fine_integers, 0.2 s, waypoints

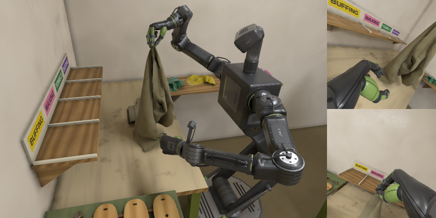R 479 -117 543, 40 33 -85, 91 0 42, 0, tips 14 38 126, 24 49 125, 7 52 128, -10 43 56, -22 42 51. L 449 156 201, -31 -83 -47, -94 35 0, 43, tips 15 -18 125, 24 -76 126, 6 -76 125, -10 -40 66, -22 -39 60. Base. Camera 659 944 844, -18 -83 -52, -98 21 1
47906,-11717,54276,20153,21646,8235,0,1442,3848,12556,2413,4874,12525,720,5191,12764,-1006,4336,5560,-2185,4152,5086,44913,15606,20131,12224,-17621,7384,4329,1508,-1774,12457,2372,-7605,12560,603,-7601,12493,-983,-4038,6623,-2163,-3901,5994,0,0,0

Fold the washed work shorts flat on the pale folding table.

47883,-11716,54347,20154,21639,8225,27,2011,8186,10118,1735,2990,11517,295,2814,11234,-999,4301,5567,-2146,4150,5088,44901,15610,20129,12222,-17620,7385,4345,1497,-1812,12469,2377,-7623,12562,600,-7608,12489,-985,-4043,6636,-2133,-3969,5979,1,0,0
